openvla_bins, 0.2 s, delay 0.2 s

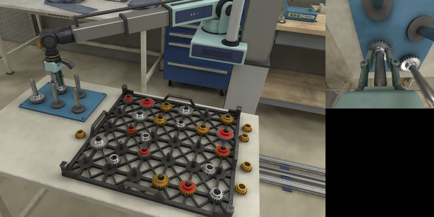R -498 -115 1260, -4 80 60, -28 56 -78, 33. Base. Camera 736, 4 -80 -60

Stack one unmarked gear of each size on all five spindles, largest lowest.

128 128 128 128 128 128 129 128 128 128
